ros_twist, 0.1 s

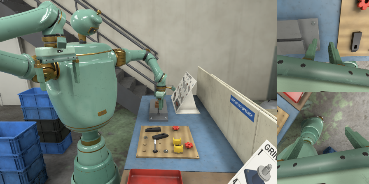R 328 -291 451, 0 0 -100, 0 -100 0, 110. L 253 430 114, 0 1 -100, 33 -95 -1, 30. Base. Camera 925 -584 588, -63 73 -28, 76 64 -4

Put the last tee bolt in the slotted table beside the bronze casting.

right_twist: {linear: {x: 0.000, y: 0.000, z: 0.000}, angular: {x: 0.00, y: 0.00, z: 0.00}}
right_gripper: {position: 0.110}
left_twist: {linear: {x: 0.135, y: -0.197, z: 0.007}, angular: {x: -0.04, y: -0.02, z: -0.41}}
left_gripper: {position: 0.030}
cmd_vel: {linear: {x: 0.000, y: 0.000}, angular: {z: 0.00}}
